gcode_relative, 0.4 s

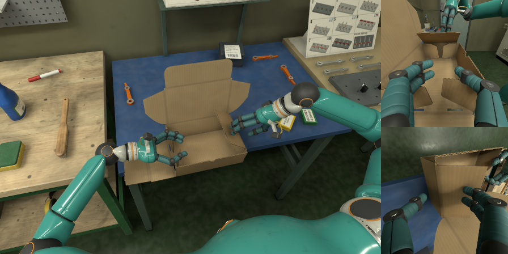R 467 -127 963, 21 52 -83, -2 85 53, 69, tips 0 -44 146, 12 43 147, -12 42 147. L 467 90 939, 2 -99 -17, -100 -1 -7, 39, tips 0 28 144, 12 -29 146, -12 -27 145. Base. Camera 23 181 1608, 60 -17 -78, -23 -97 3

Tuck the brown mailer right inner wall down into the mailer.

T1 G91 G1 X0.0 Y0.0 Z0.0 A0.0 B0.0 C0.0 S70.8
T2 G91 G1 X-0.1 Y0.1 Z-0.3 A0.0 B0.0 C0.0 S47.5
T2 M100 (thumb) 0.0 2.4 0.4
T2 M100 (index) 0.0 -1.2 0.2
T2 M100 (middle) 0.0 -1.4 0.4
